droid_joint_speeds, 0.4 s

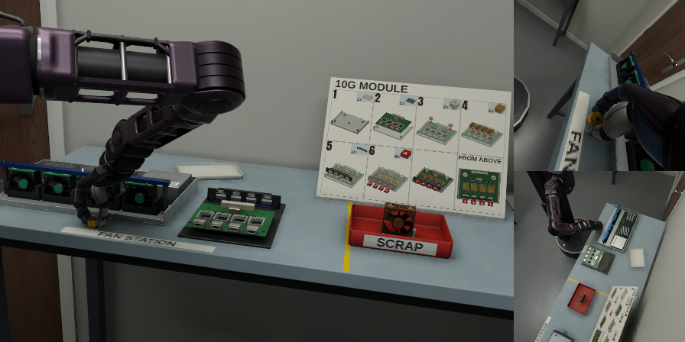R joints 88 64 -123 115 89 -24 -24, 397 -169 18, 0 0 -100, 39 92 0, 23, tips 13 21 105, 20 55 106, 5 58 105, -8 34 55, -18 33 50. Torso joints 706. Base. Camera -508 -593 447, 94 12 -31, 14 -99 5

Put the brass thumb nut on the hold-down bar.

[0.00, 0.00, 0.00, 0.00, 0.00, 0.00, 0.00, 0.93, 0.002, 0.020, -0.005, -0.002, -0.007, -0.004, 0.000, -0.009, -0.002, 0.000, 0.000, -0.004, 0.002, 0.000, -0.005, 0.000, 0.000, 0.000, 0.000]
